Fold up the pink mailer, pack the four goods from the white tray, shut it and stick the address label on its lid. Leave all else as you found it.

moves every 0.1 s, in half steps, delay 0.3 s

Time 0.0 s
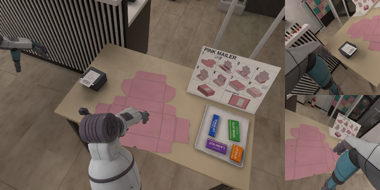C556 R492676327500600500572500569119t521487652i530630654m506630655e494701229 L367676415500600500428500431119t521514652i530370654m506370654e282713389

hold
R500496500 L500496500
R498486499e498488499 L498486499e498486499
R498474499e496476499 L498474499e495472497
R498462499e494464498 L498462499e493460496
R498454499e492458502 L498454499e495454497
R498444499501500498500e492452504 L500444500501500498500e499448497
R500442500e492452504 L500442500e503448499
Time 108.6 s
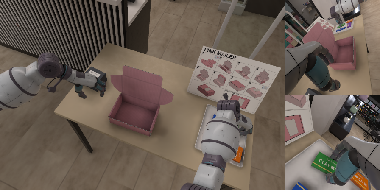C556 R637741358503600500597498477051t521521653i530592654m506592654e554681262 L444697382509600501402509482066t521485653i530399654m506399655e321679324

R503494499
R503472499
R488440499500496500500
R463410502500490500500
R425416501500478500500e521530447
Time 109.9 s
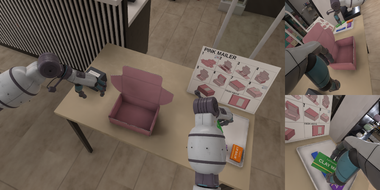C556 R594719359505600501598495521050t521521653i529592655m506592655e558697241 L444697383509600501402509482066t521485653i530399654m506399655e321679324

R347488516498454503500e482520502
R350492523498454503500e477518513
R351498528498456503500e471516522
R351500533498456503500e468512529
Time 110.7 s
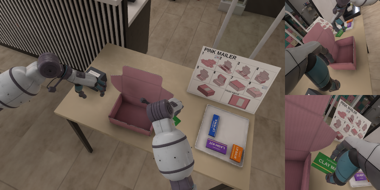C556 R534715366503600502568496574050t521521653i529592655m506592655e549704243 L444697383509600501402509482066t521485653i530399654m506399655e321679324

R361520535499456502500e461506537
R391544526501466503500
R438576514501482503500
R476600503501494503500
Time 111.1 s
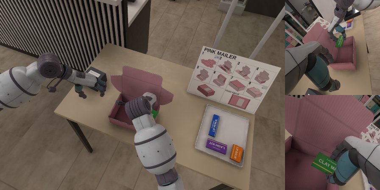C556 R508716373502600502545497589050t521521653i529592655m506592655e542705250 L444697383509600501402509482066t521485653i530399654m506399655e321679324

R494600501
R500582500
R498558499t500517498i500489498e498514482
R498532499
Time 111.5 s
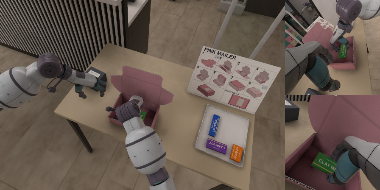C556 R497732376501600502534498594050t521521653i529592655m506592655e536709250 L444697383509600501402509482066t521485653i530399654m506399655e321679324

hold
hold
hold
hold
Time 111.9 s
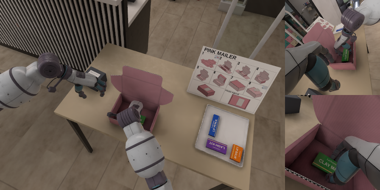C556 R496741376501600503534497594050t520521653i529592655m506592655e535713247 L444697383509600501402509482066t521485653i530399654m506399655e321679324

R500500500
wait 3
Rt500514498i500491499m500495499
Rt500506499i500496499m500498499
Rt500499500i500501500m500501500
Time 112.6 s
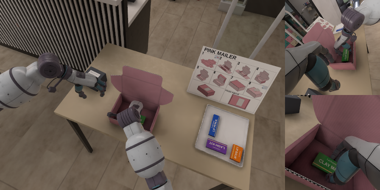C556 R496741376501600503534497594051t520521653i530592655m506593655e535713247 L444697383509600501402509482066t521485653i530399654m506399655e321679324

hold
Ri500501500m500501500
Rt500499500m500501500
Rt500498500i500502500m500502500
Rt500494500i500507500m500506500
Rt501493500i500507500m500506500
hold
Rt501498500
Rt500501500
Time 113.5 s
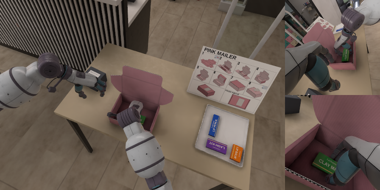C556 R496741376501600503534497594064t520515653i530599655m506599655e535713247 L444697383509600501402509482066t521485653i530399654m506399655e321679324

Rt500502500
Rt500502500
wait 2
R503500499
R503492499
R503480499t500501500
R500448500
R501416498
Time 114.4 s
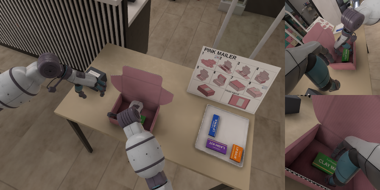C556 R497741376501600503534497594066t521514653i530601655m506601655e535713247 L444697383509600501402509482066t521485653i530399654m506399655e321679324

R500392500e517466533
R500394500e516462534
R502426501
R500466500
